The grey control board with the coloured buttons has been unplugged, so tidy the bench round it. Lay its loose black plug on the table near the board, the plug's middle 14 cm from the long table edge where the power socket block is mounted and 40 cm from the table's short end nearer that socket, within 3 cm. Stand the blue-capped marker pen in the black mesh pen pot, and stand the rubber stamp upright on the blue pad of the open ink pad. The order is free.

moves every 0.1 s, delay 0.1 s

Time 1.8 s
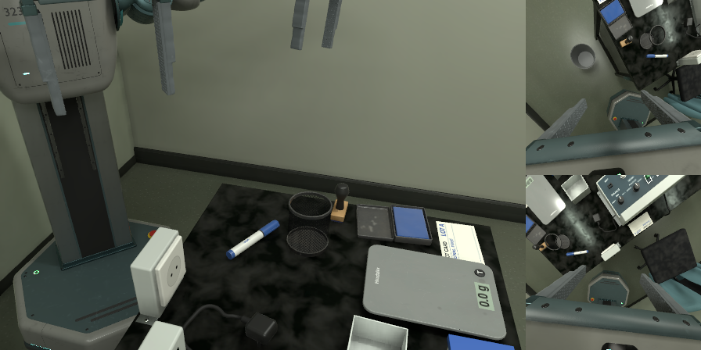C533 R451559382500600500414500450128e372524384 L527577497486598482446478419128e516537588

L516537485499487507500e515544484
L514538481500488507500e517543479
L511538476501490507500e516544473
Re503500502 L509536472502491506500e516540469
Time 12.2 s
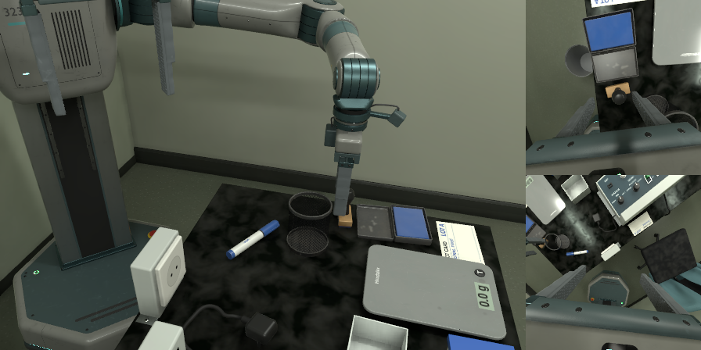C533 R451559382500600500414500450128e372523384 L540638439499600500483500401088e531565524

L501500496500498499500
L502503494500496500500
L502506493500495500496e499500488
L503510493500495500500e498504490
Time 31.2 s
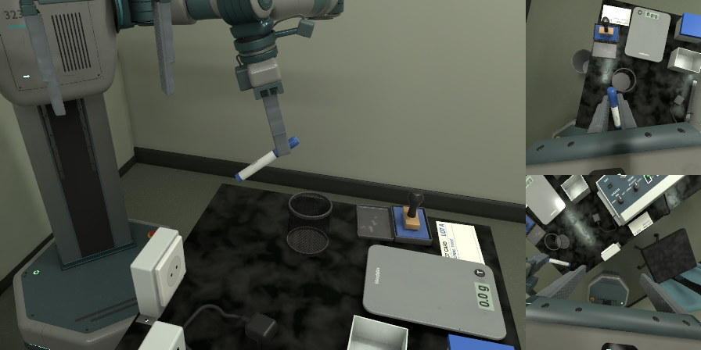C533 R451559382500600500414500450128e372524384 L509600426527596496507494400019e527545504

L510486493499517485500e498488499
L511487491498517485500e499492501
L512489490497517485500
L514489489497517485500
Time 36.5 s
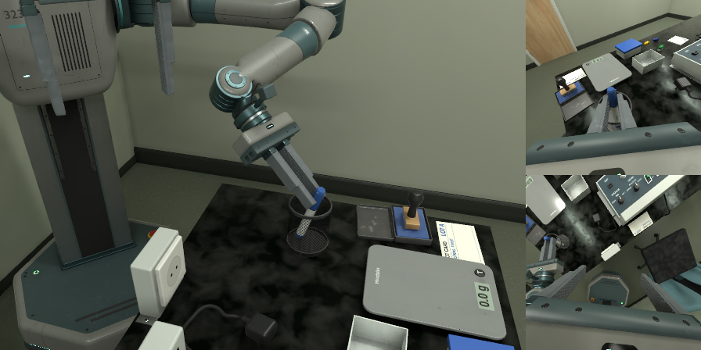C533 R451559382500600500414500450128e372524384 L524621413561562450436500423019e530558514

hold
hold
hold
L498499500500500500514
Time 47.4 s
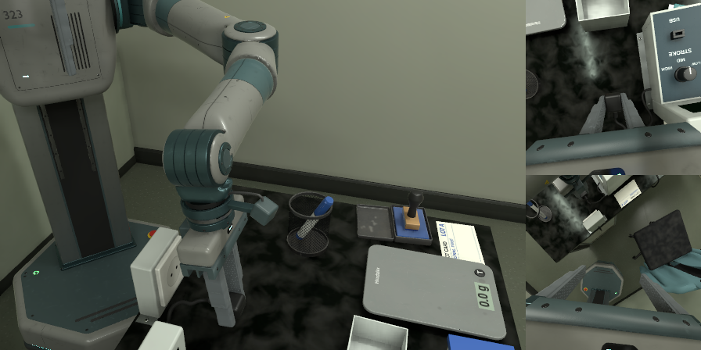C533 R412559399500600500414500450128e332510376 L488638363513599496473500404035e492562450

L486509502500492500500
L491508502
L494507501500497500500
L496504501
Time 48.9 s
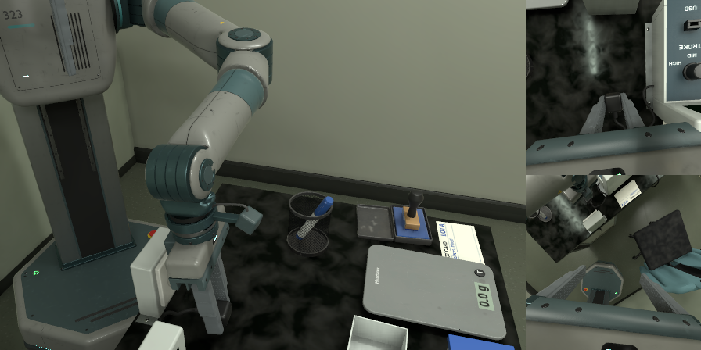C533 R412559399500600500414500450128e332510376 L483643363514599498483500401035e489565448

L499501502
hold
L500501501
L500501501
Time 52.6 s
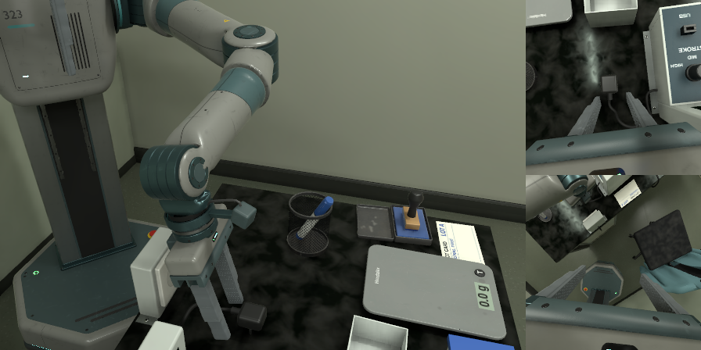C533 R412558399500600500414500450128e332510376 L488643364525597493477499403060e492564450

L517498498497504487500
L516498498496503487497
L515498498496503488500
L513497498497502490500
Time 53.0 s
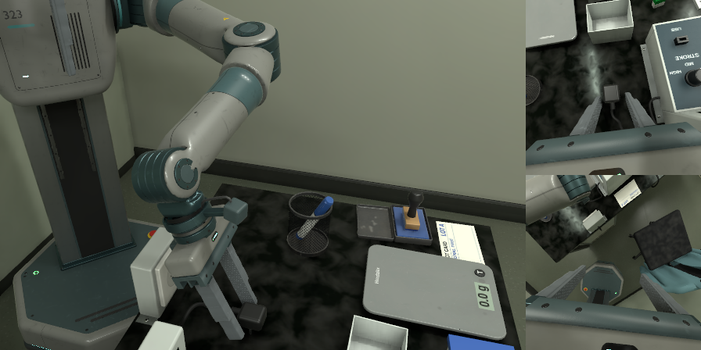C533 R412559399500600500414500450128e332510376 L493643364539592489473500404056e493563451

L510497499498502492500
L507497499498501494500
hold
L502499500499500498500
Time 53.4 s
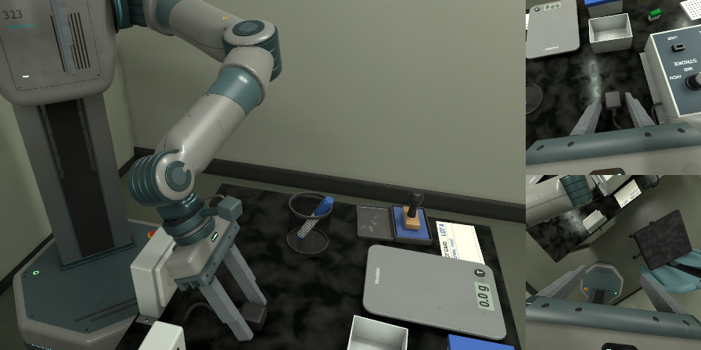C533 R412559399500600500414500450128e332510376 L497642363546587486471500404056e493562451

hold
L500499501500500499495
hold
L499499501500500500497
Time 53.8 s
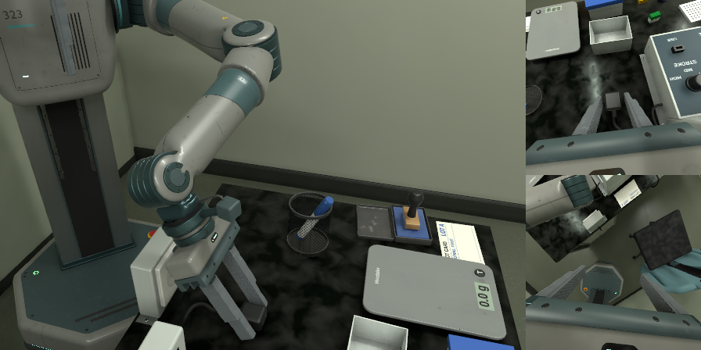C533 R412559399500600500414500450128e332510376 L497642363548587485471500404051e493562451

hold
L500499501500500500495
hold
L500498501500500500495
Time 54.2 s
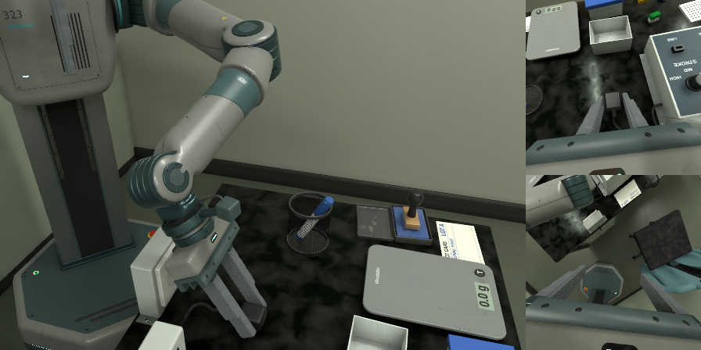C533 R412559399500600500414500450128e332510376 L497642363548587485471500404043e492562451

hold
L499498501500500500495
hold
L500499501500500500495
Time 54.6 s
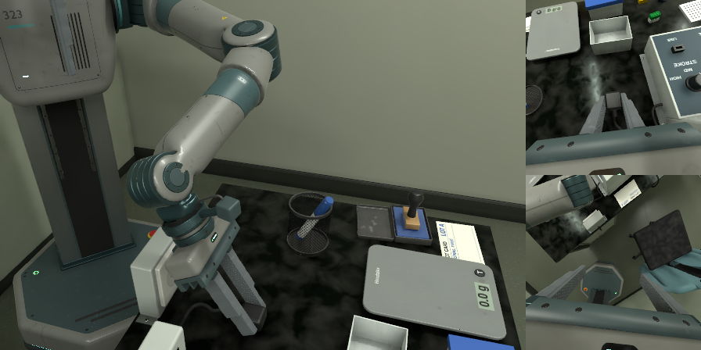C533 R412559399500600500414500450128e332510376 L497642363548587486471500404035e492562450

hold
L500499501500500500495
L499499501500500500504
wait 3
L499497502500500502500
L498494502501500504500
L497491502502500507500
L495490502503500509500
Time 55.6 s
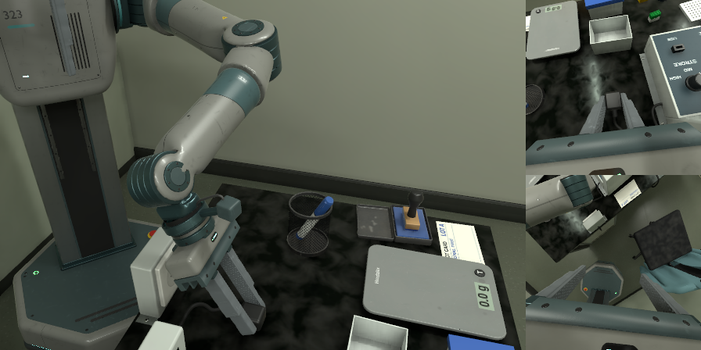C533 R412559399500600500414500450128e332510376 L497642363546588486471500404035e493562451

L491490501503500512500
L488491500504500515500
L486493500505500517500
L484495500505500517500
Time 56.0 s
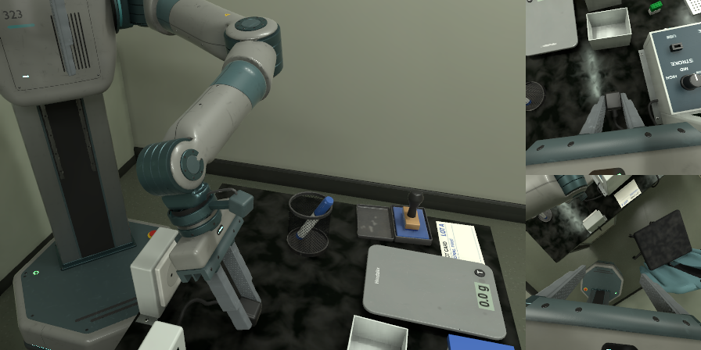C533 R412559399500600500414500450128e332510376 L494639363535593489471500404035e493561451

L484497499505500517500
L484498499505500517500
L484499499505500517500
L484500500505500517500
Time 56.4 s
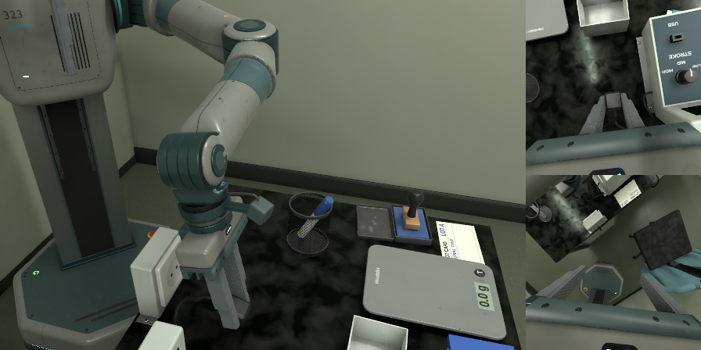C533 R412559399500600500414500450128e332510376 L489638362513599496471500404035e491562449

L485502501505500517500
L486503502505500517500
L487504501504500515500
L491505501504500513500
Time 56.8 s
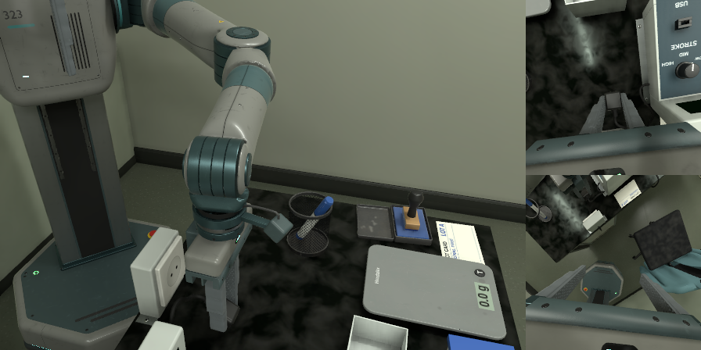C533 R412559399500600500414500450128e332510376 L485639362496600501471500404035e487565447

L493506500503500510500
L496505501502500507500
L497503501501500504500
L498501502500500502500
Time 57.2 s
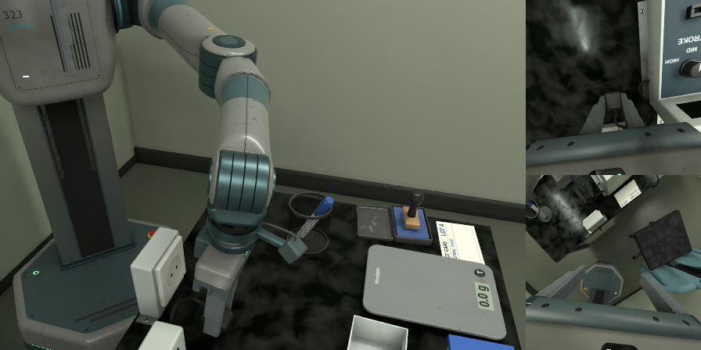C533 R412559399500600500414500450128e332510376 L482641362483598505471500404035e481567443

hold
hold
hold
hold
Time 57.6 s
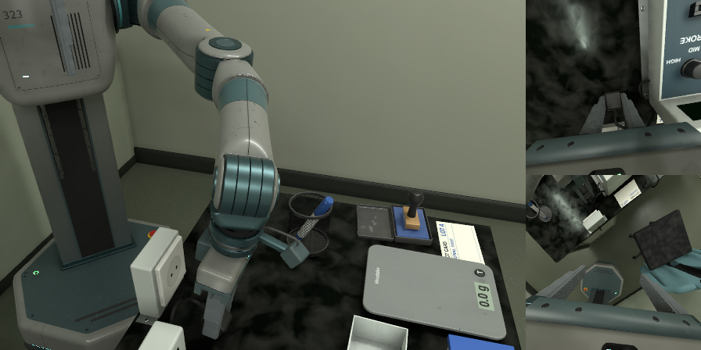C533 R412559399500600500414500450128e332510376 L482642361481598505471500404035e480568442

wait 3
L499499503
L499501503
L500502503
L499502503
hold
L498500502
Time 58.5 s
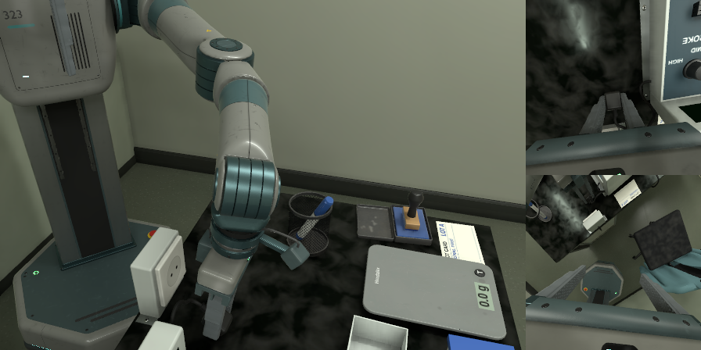C533 R412559399500600500414500450128e332510376 L482643362481598505471500404035e480568443

L499500502
L499501502
hold
L498501503
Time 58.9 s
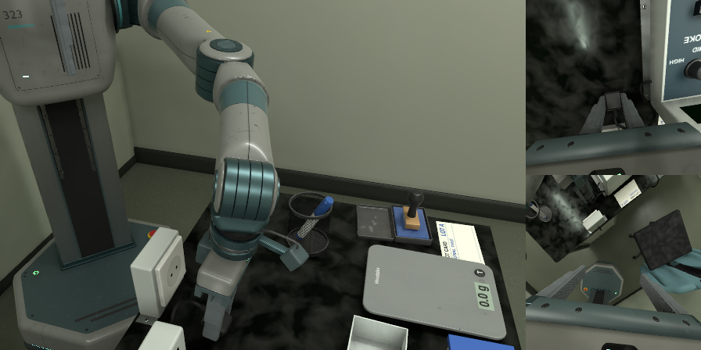C533 R412559399500600500414500450128e332510376 L482644362481598505471500404035e480568442

hold
L499501503
hold
L499501502
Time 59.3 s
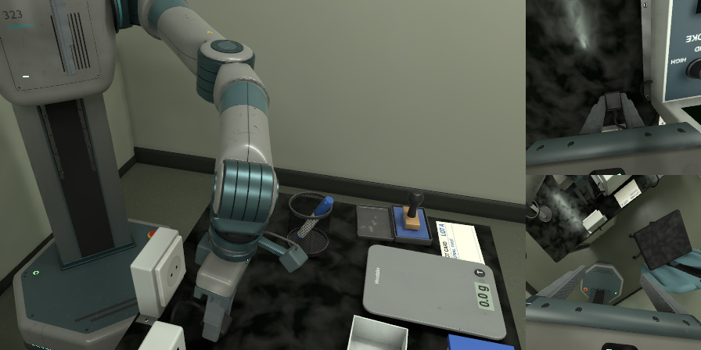C533 R412559399500600500414500450128e332510376 L482644362481598505471500404035e480569443

L499498502
hold
hold
hold
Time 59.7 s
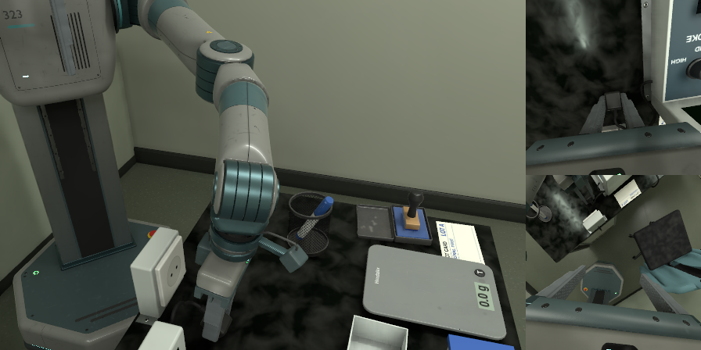C533 R412559399500600500414500450128e332510376 L482644362481598505471500404035e480569443

hold
hold
L499499502500500500514
hold
L499499502500500500496
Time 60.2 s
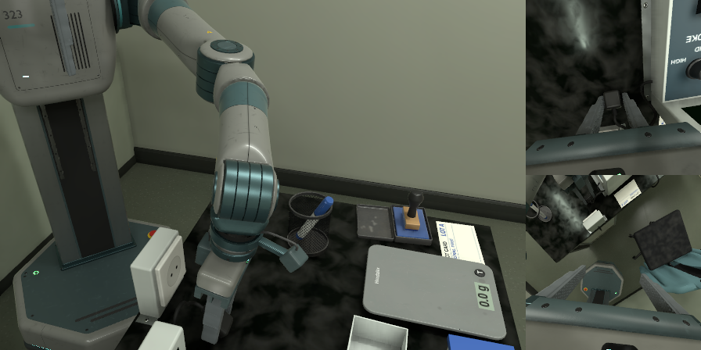C533 R412559399500600500414500450128e332510376 L482644362481598505471500404049e480569443

L499499503500500500495
hold
L500499503500500500496
hold
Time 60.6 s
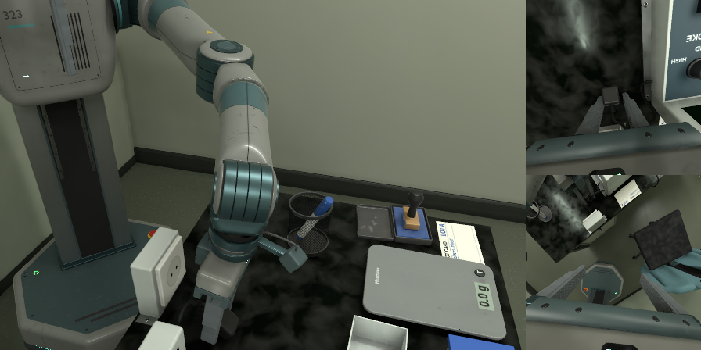C533 R412559399500600500414500450128e332510376 L481644362481598505471500404044e480569443

hold
L499498502500500500503
hold
L499498502499500500504
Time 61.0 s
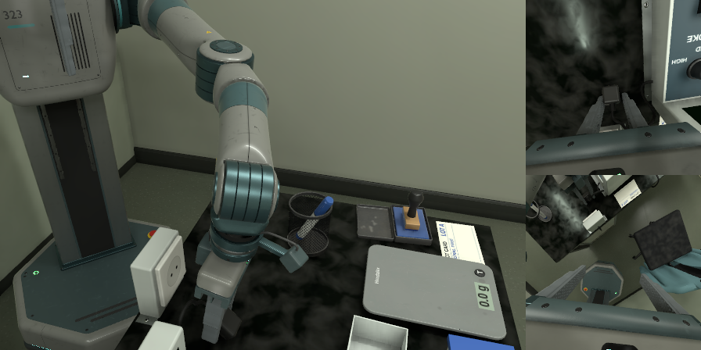C533 R412559399500600500414500450128e332510376 L482644362481598506471500404042e480569443

L499499502
L499499502500500500506
L499499502500500500500
hold
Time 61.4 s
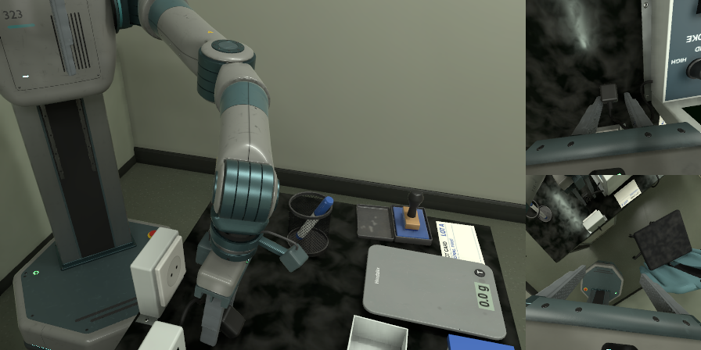C533 R412559399500600500414500450128e332510376 L482644362481598505471500404052e481569443

hold
hold
L499499502500500500504
hold
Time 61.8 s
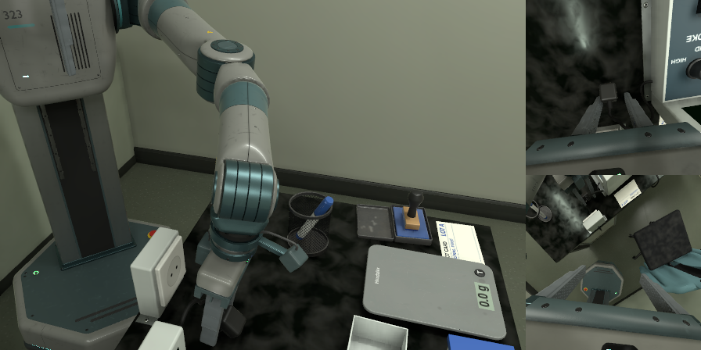C533 R412559399500600500414500450128e332510376 L482644362481598505471500404056e480569443

L499499502500500500504
hold
L500499502500500500505
hold
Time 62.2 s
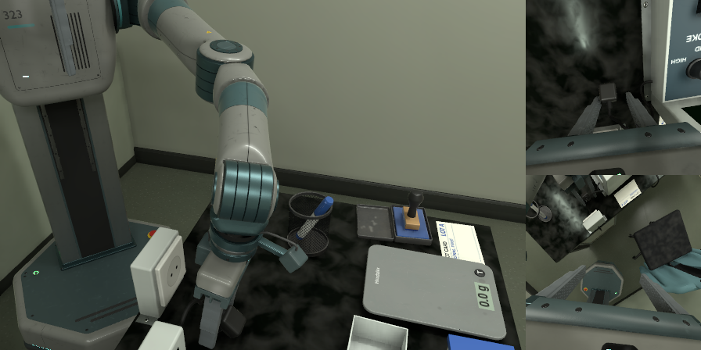C533 R412559399500600500414500450128e332510376 L482644362481598505471500404065e480569443

L499499502500500500505
hold
L499498503
hold
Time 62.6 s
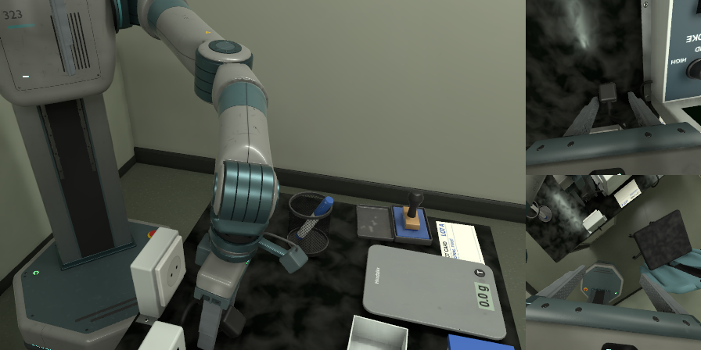C533 R412559399500600500414500450128e332510376 L481644362481598506471500404070e480569442

hold
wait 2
L501495501499500499500
L503490501
L505481500499500497500
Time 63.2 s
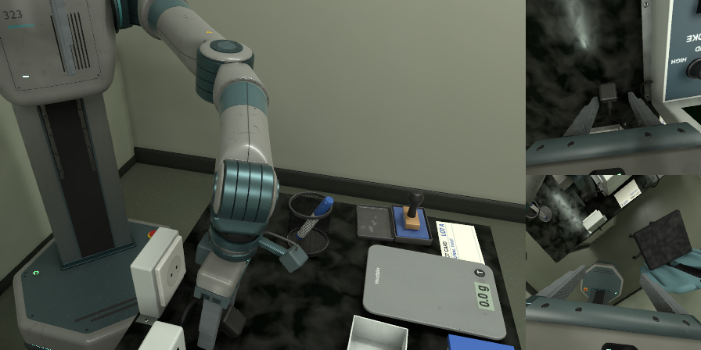C533 R412559399500600500414500450128e332510376 L482644362481598505471500404070e480569443

L506474500499500497500
L507466500499500495500
L509461500498500495500
L508458500498500494500
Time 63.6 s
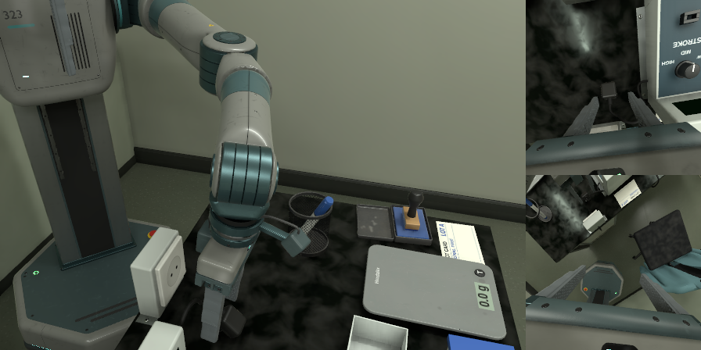C533 R412559399500600500414500450128e332510376 L484635361486599504471500404070e483562444

L507457501498500494500
L505457501498500494500
L504456503498500494508
L503457507499500495500
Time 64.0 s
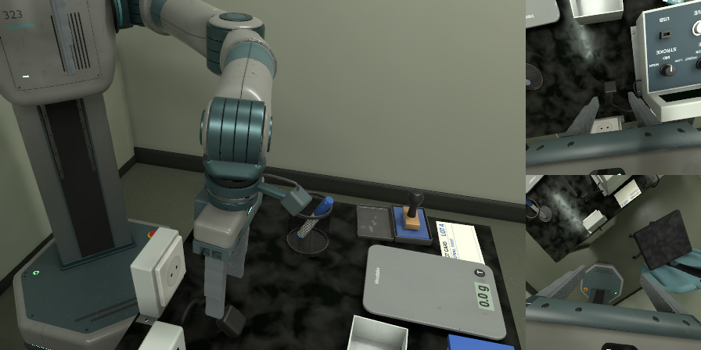C533 R412559399500600500414500450128e332510376 L486623361492600502471500404070e486556445

L502459512499500496511
L502461519499500497500
L502465526499500498513
L502466530500500498500
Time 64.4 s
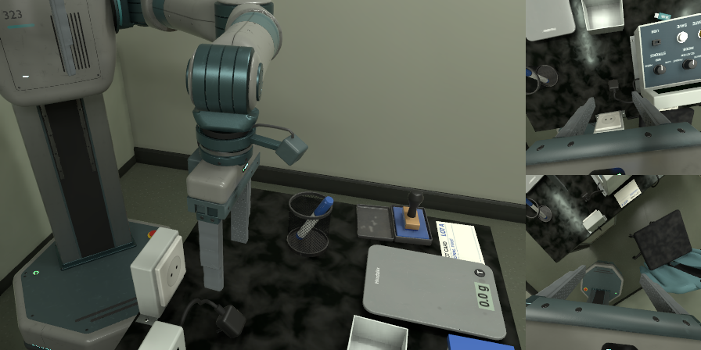C533 R412559399500600500414500450128e332510376 L487610364497600500471500404088e490548449

L502469533500500499513
L501470533
L500473533500500500509
L499476532
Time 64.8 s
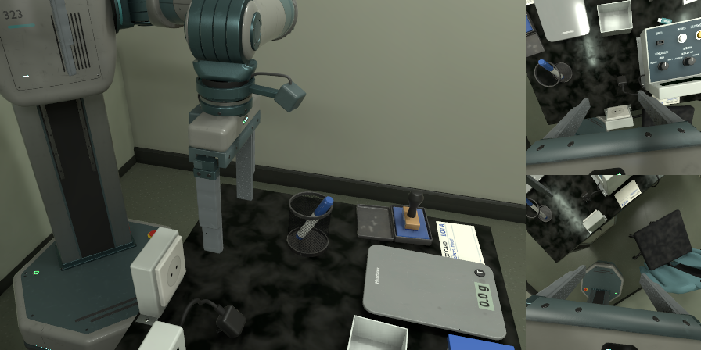C533 R412558399500600500414500450128e332510376 L488600373499600499471499404114e500543458

L498480529501500500505
L499485524
L500488518
hold
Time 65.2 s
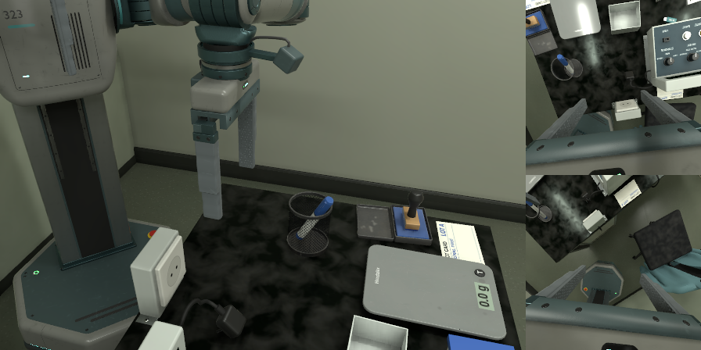C533 R412558399500600500414500450128e332510376 L488593383500600500471500404128e506540465

L500496506
hold
hold
hold
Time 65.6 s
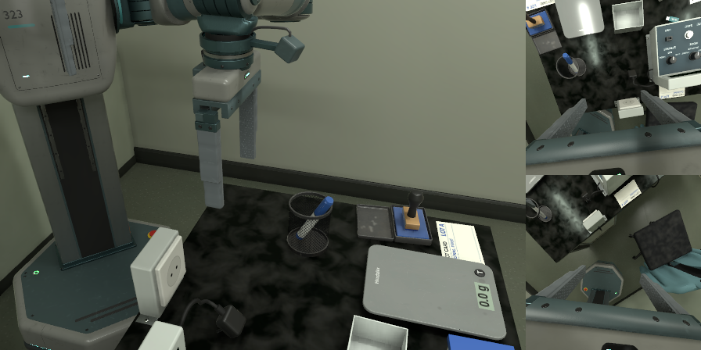C533 R412559399500600500414500450128e332510376 L488591385500600500471500404128e507539467

hold
hold
L499499500
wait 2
L499499500
hold
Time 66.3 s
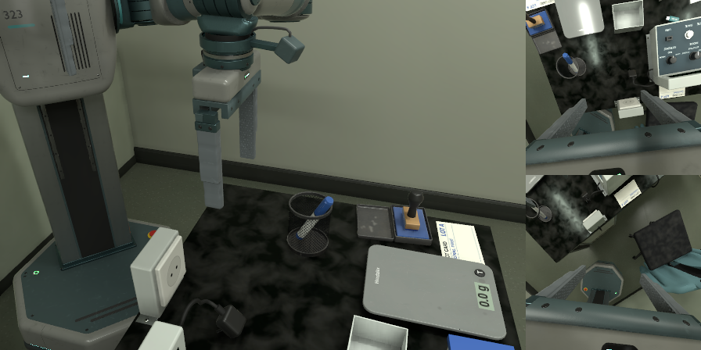C533 R412559399500600500414500450128e332510376 L488591385500600500471500404128e507539467

hold
hold
hold
hold
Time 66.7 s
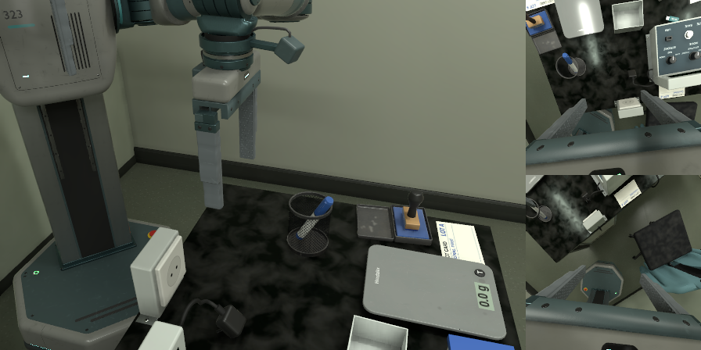C533 R412559399500600500414500450128e332510376 L488591385500600500471500404128e507539467

hold
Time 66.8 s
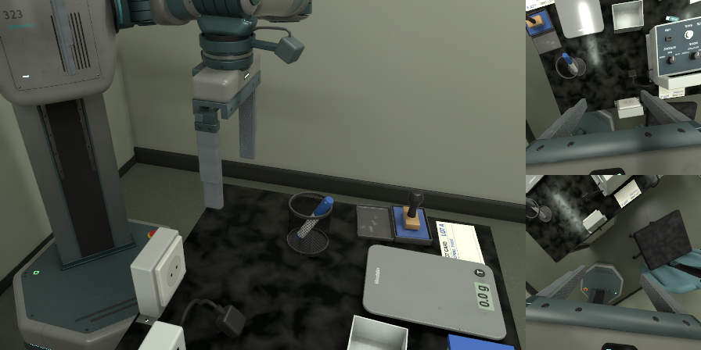C533 R412559399500600500414500450128e332510376 L488591385500600500471500404128e507539467

hold
hold
hold
hold
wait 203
done
